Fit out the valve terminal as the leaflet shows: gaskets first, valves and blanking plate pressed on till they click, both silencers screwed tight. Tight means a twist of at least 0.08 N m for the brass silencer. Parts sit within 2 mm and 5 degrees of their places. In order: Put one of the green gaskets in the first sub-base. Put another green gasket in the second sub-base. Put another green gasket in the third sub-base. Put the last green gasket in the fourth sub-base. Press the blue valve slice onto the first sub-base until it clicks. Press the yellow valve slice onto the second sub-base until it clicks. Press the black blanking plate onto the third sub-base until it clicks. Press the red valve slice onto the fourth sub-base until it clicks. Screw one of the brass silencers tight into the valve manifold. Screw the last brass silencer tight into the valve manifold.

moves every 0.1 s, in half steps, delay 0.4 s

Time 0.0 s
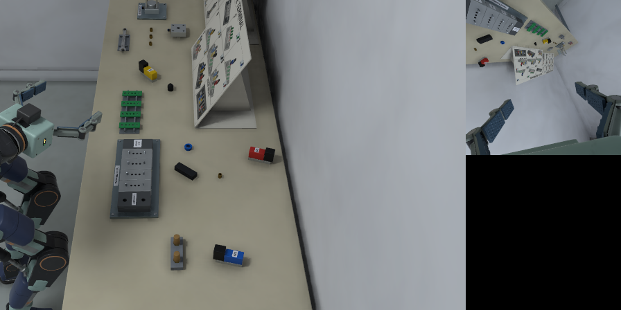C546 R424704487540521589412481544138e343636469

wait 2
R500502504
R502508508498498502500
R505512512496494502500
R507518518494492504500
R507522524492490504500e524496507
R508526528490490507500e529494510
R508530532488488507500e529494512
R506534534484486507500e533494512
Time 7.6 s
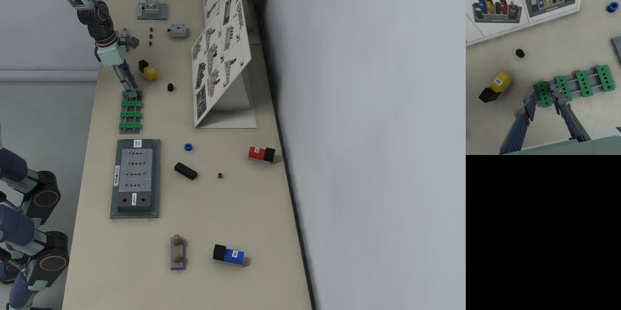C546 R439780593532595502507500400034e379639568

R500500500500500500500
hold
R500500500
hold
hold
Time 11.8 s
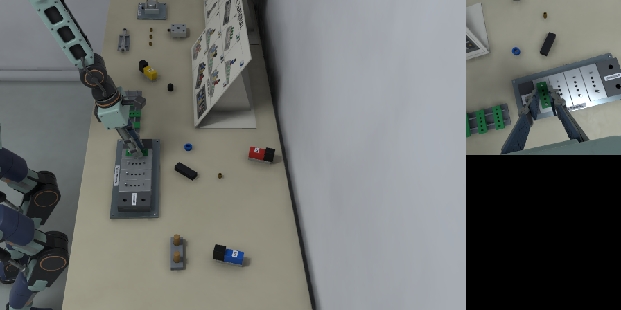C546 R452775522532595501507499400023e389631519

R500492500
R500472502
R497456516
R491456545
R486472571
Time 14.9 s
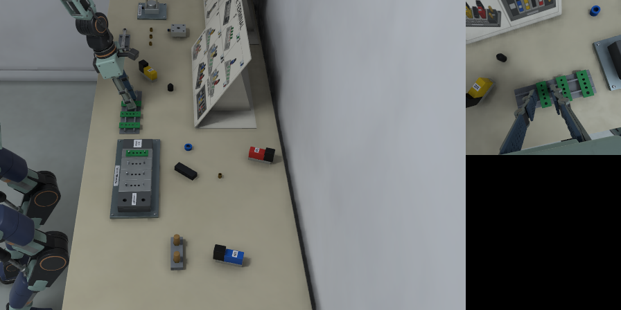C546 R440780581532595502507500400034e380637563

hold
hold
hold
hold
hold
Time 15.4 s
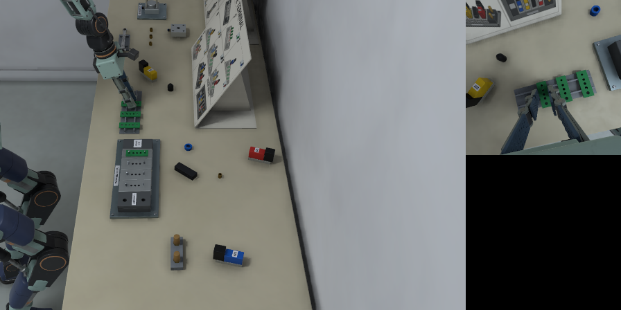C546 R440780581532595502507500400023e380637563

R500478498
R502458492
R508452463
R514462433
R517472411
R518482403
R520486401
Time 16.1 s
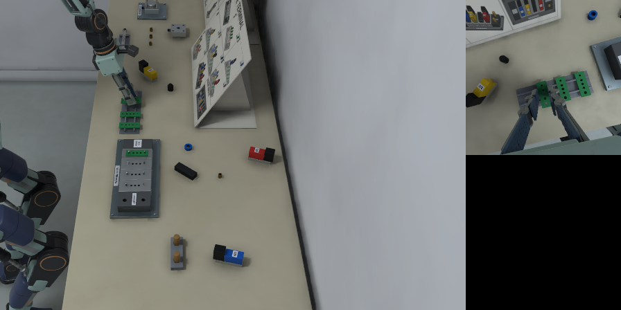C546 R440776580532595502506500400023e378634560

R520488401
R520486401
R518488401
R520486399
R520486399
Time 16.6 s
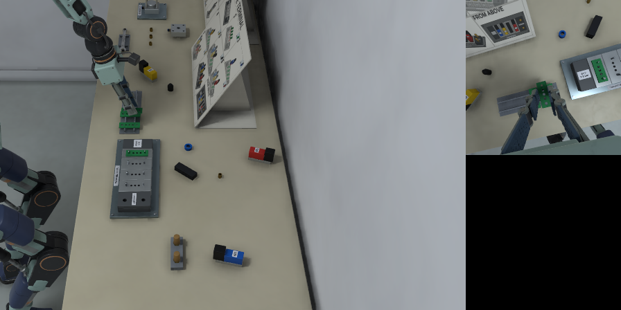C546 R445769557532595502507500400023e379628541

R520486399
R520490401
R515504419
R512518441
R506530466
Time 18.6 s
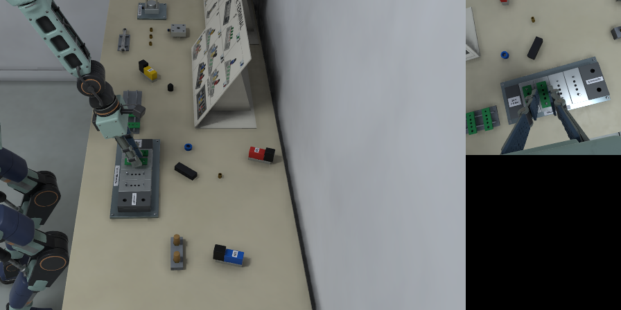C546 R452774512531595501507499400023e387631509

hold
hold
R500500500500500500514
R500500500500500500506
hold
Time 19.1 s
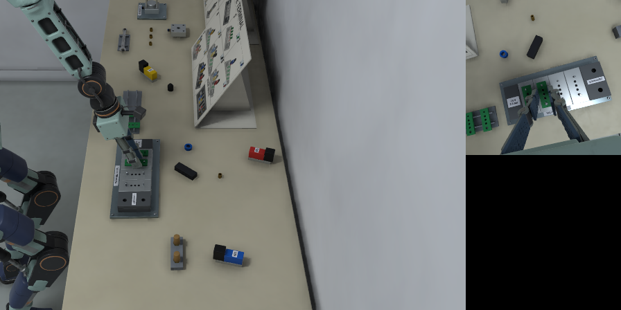C546 R452774512530595501507499400023e388632509

hold
R500496500
R500476502
R498456508
R490454539
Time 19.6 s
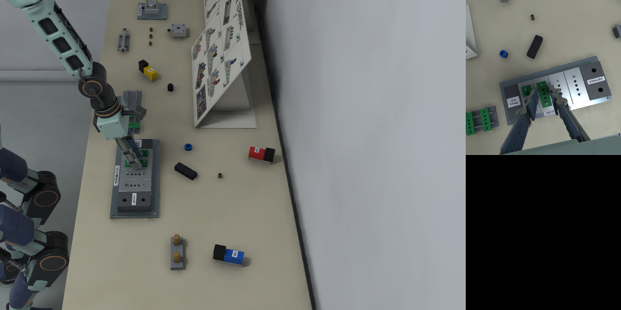C546 R452774512530595502507499400029e388632509

R484468573500500500505
R480488597
R478500606
R477504608e496498568
R477506610e494500566
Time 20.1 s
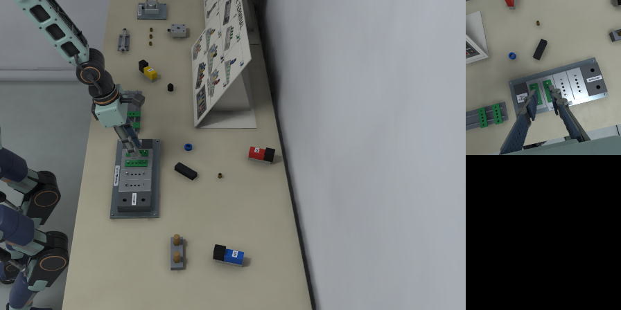C546 R451766520531595501507499400030e380627514

R477506608
R477506608
R478510602
R480520591
R488530561
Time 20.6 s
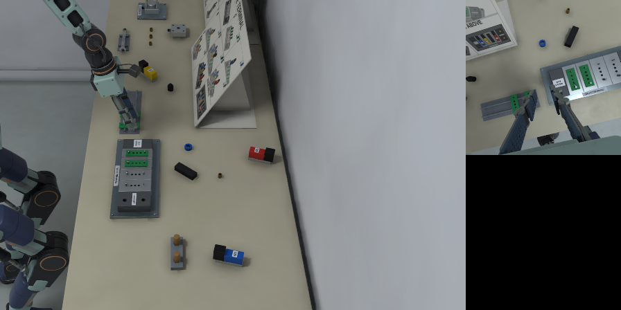C546 R446766546531595501506499400034e379626530

R494536530
R498526508
hold
hold
hold
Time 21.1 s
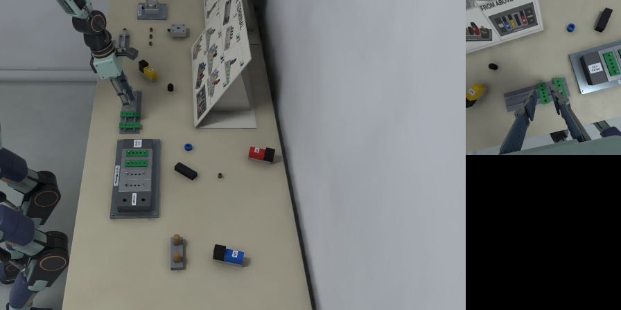C546 R441771568531595501506499400034e378629548

hold
R500516500
R500530498
R500532500
R498524500
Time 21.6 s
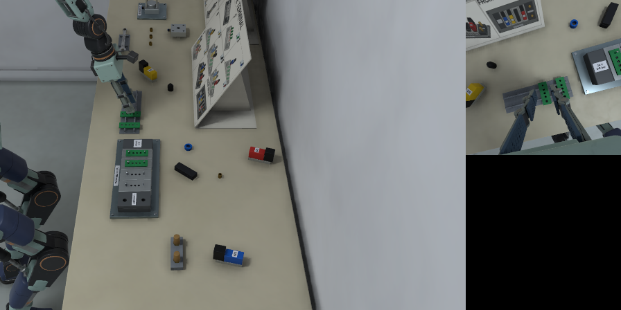C546 R441774569531595502507500400034e380631551

R500514498
hold
R500500500
R500498500500500500481
hold
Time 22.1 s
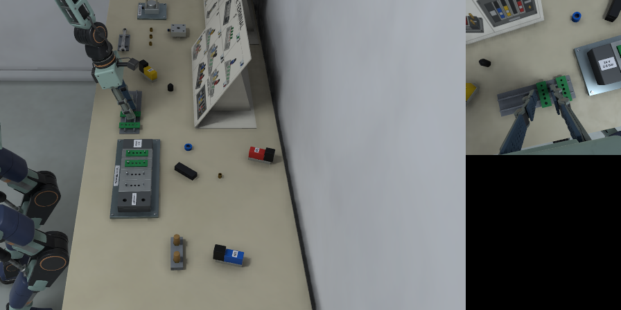C546 R441780568531595502507500400034e383635556

R500500500
hold
hold
hold
hold
hold
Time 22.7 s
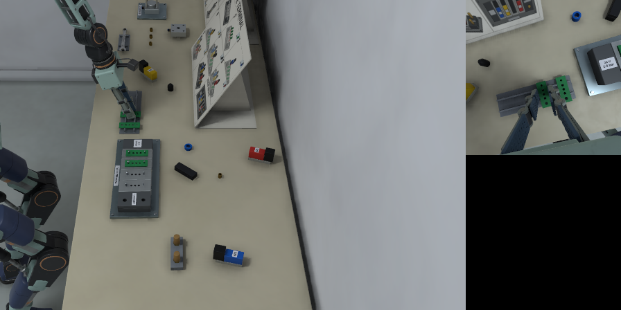C546 R441780568531595502507500400024e383635556

R500480498
R502460492
R506454466
R512460437
R517472417
R518480407
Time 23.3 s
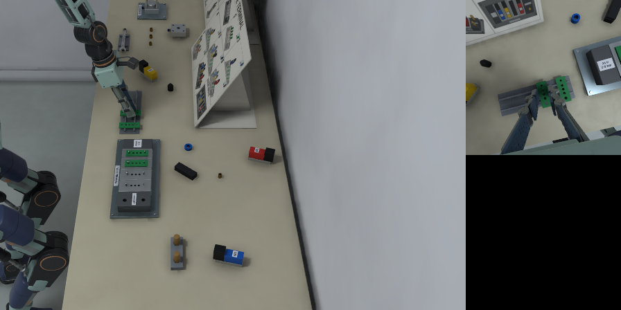C546 R441776568531595502507500400023e381632552

R520486403
R520486401
R520488401
R520486403
R520486403
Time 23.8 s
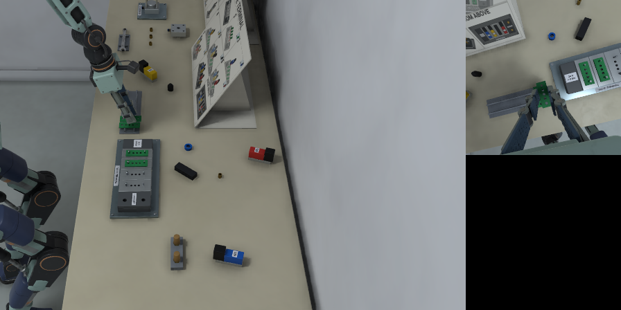C546 R445769546531595502507500400023e380627532

R520486403
R520486401
R518490407
R515504423
R511522443
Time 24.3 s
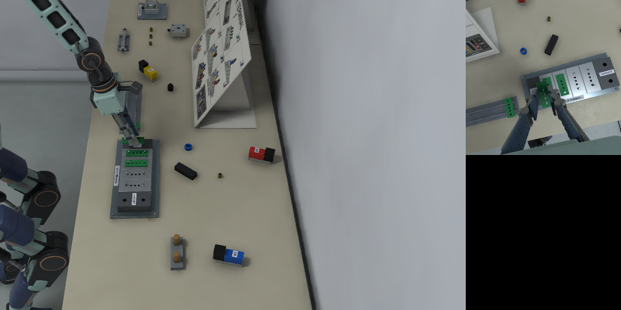C546 R450765519530595502507500400023e379627512

R506532470
R501532488
R500520498
R500508500
hold
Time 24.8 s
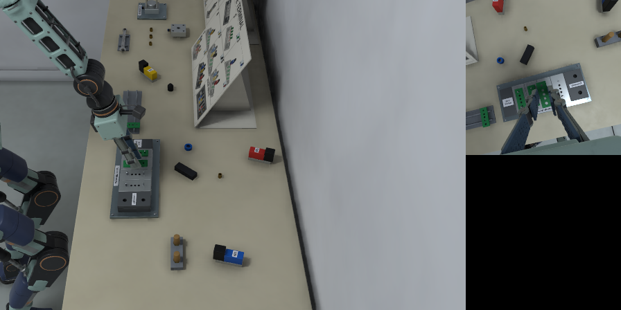C546 R453767502530595502507500400023e379629501

hold
hold
R498506502500502500500
R498512502
R498514502498502500500
R500512500
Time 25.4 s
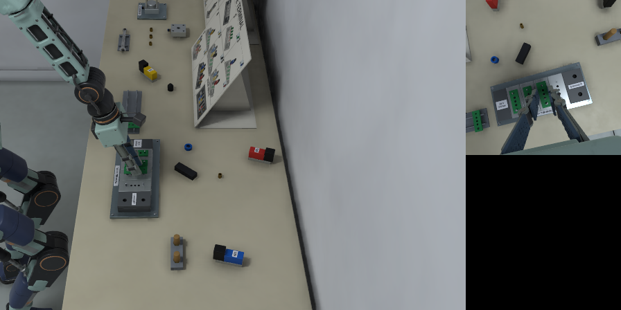C546 R453771501530595501507499400023e383631500

R500510500
R500510500
hold
hold
hold
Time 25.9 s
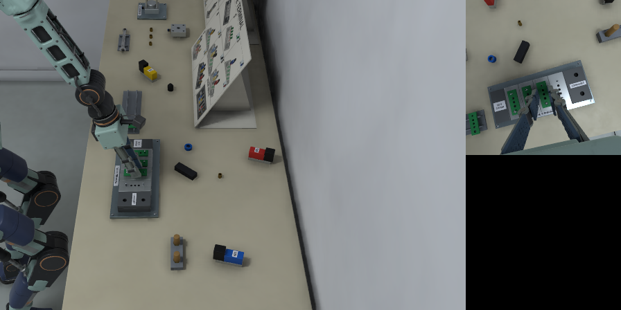C546 R453774501530595500505498400023e386632502

R500500500502500500515
R500500500502500500506
hold
hold
R500488502
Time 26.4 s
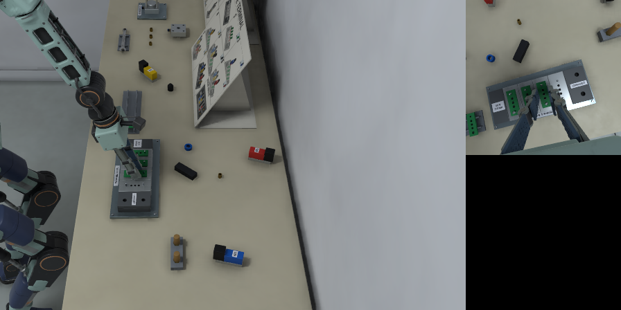C546 R453774502530595500505499400023e387633502

R500466502
R495454520
R489460553
R483476581500500500505
R478492600e492486561
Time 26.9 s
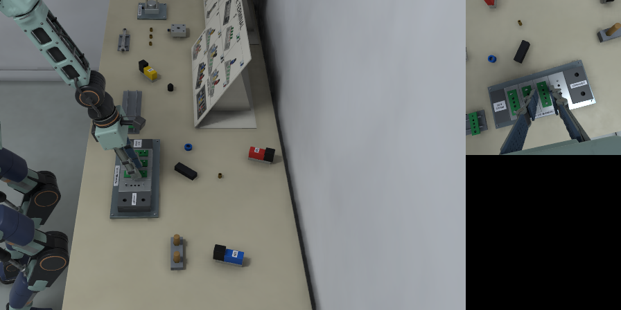C546 R453771502531595501505499400029e384631501

R476502604500498502500
R478506604
R476506606
R477506608
R478510602
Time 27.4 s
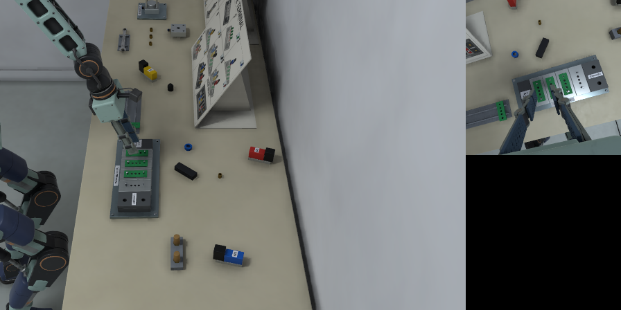C546 R449766523531595501506499400034e379626515

R478516596
R484524571
R490534539
R497530514
R498516506
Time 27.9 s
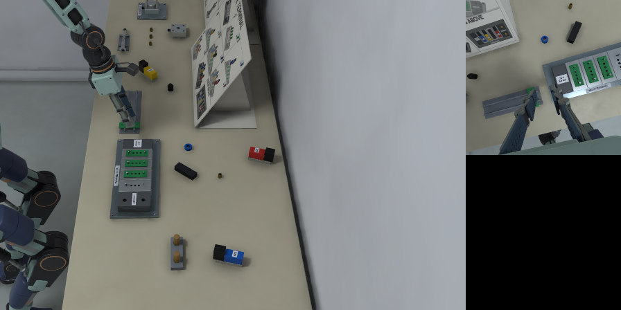C546 R443768550530595501506499400034e379627535

R500504502
hold
hold
hold
R500516500
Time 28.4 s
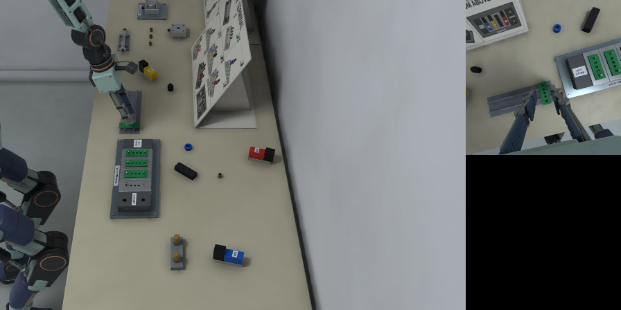C546 R442774556530595501506500400034e382630543

R500530500
R500532500
R500524498
R500514498
R500506500
hold
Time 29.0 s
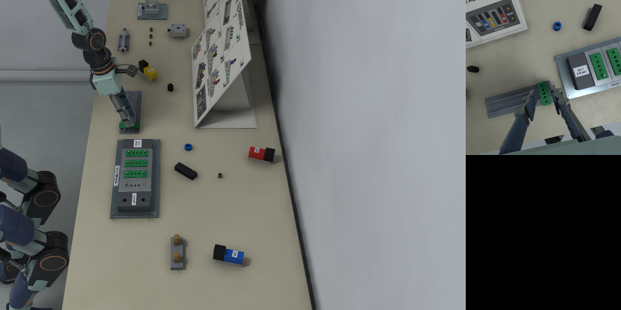C546 R442778556530595502506500400034e385632547

R500500500500500500481
R500500500
hold
hold
hold
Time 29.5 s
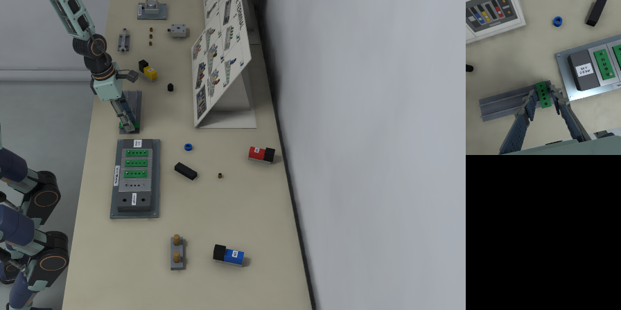C546 R442780556530595502506500400034e386634549

hold
R500500500500500500490
hold
hold
hold
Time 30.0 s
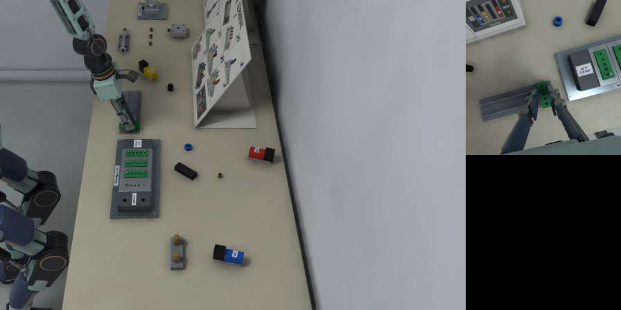C546 R442780556530595502506500400023e386634549

hold
R500478498
R501456490
R506450464
R514458433
R519468413
R520476403
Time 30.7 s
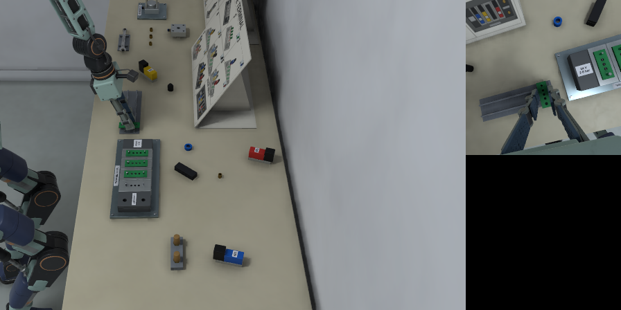C546 R442777556530595502506500400023e383631544

R520482401500500500500
R522482396
R522480396
R520480397
R520482399
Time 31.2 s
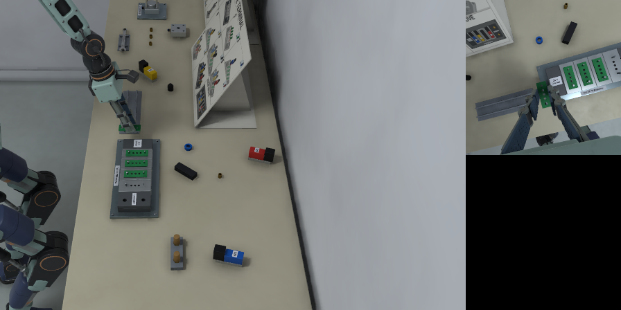C546 R446768535530595502506500400023e380626522

R522482396500500498500
R520486401
R517494413
R512516441
R506536468
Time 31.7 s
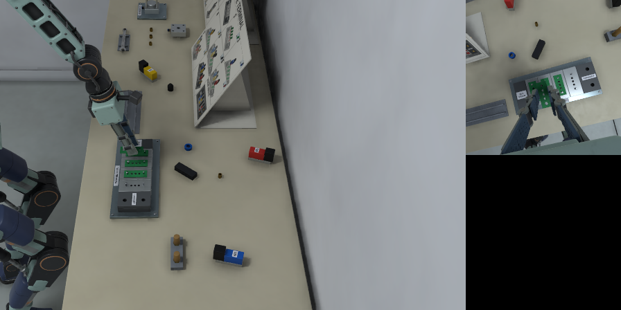C546 R450763511530595502506500400023e377627506

R501544488
R500538498
R500522500
R500510500
hold
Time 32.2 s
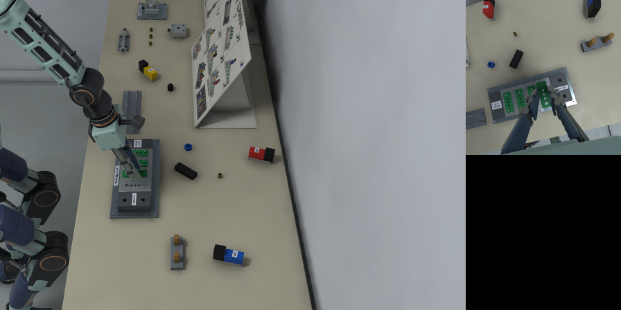C546 R454766491530595502507500400023e379632492

hold
hold
R498508502
R498516502498502502500
R498518502
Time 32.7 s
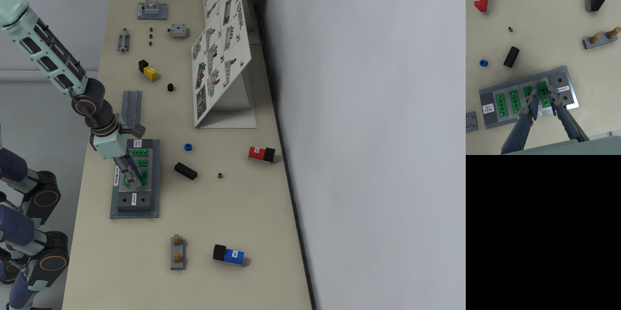C546 R454771491530595501507499400023e382633492

R500514500
R498510500
R500504500
hold
hold
R500500500500500500514
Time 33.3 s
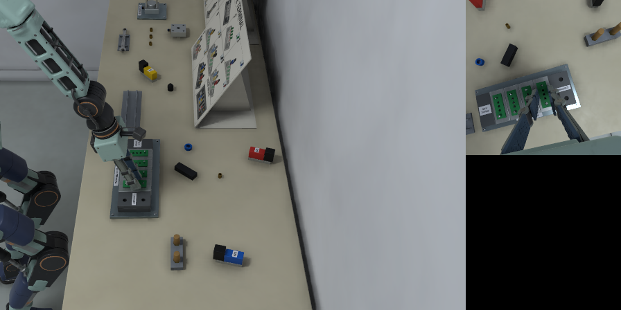C546 R454774491530596500506499400023e385634493

R500500500500500500506
hold
hold
R500486500
R502464500500502500500e470486494
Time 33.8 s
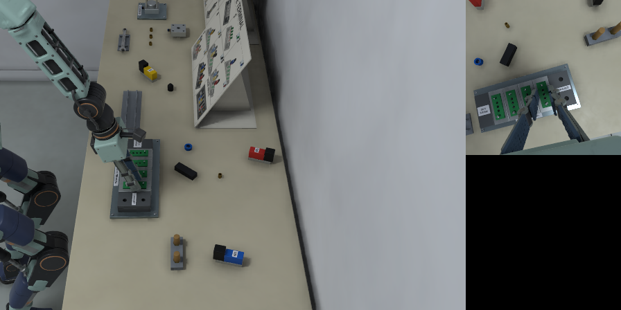C546 R454775491530596500506499400029e385635494

R506452496502510500500e466484494
R515458487506522500500e476488499
R523472483510532499511e492496502
R525486480512536499500
R525496480510536499500
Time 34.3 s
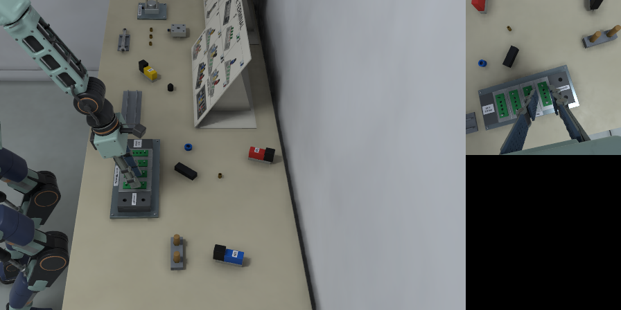C546 R454770491530596500504499400029e382633493

R525500480510536499500
R525500480510536499500
R525500480510536499500
R525500480510536499500
R523498481510536497500
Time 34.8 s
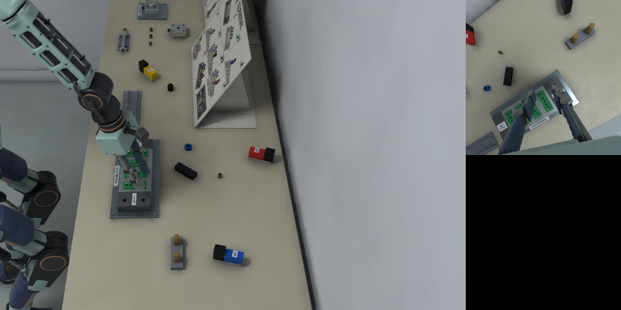C546 R460764487530595499474507404040e381632493

R523498481510536497500
R525500480510536497500
R525500480510536497500
R525500480510536497500
R523500481510536499500
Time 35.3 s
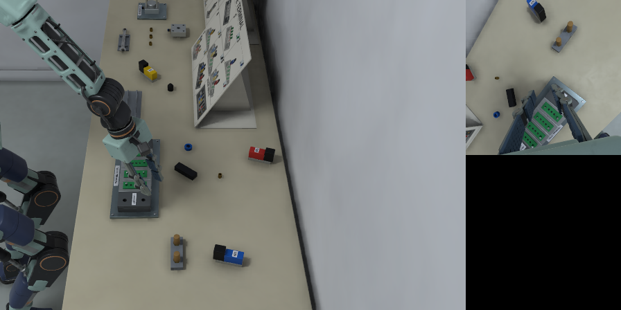C546 R466764481531595498444517419040e385634494

R525500480510536499500
R525498480510536497500
R523498481510536497500
R523500479512536497500
R525500480512536497500
